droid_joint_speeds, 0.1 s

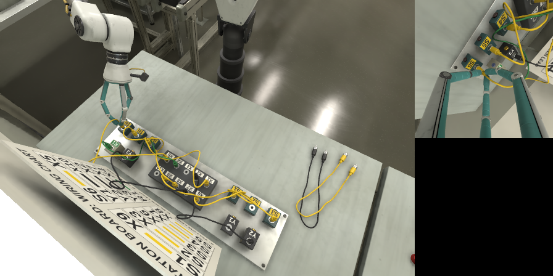R joints 100 58 -112 118 -126 57 -110, 576 -203 80, 58 6 -82, 82 3 58, 9, tips 0 -13 199, 11 3 200, -1 9 200. Torso joints 394. Base. Camera 772 259 688, -40 -22 -89, -45 89 -2

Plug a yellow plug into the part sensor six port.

[0.00, 0.00, 0.00, -0.01, 0.01, -0.01, -0.01, 1.00, 0.000, 0.000, 0.000, -0.020, -0.002, -0.005, -0.013, -0.008, -0.001, 0.000, 0.000, 0.000, 0.00]
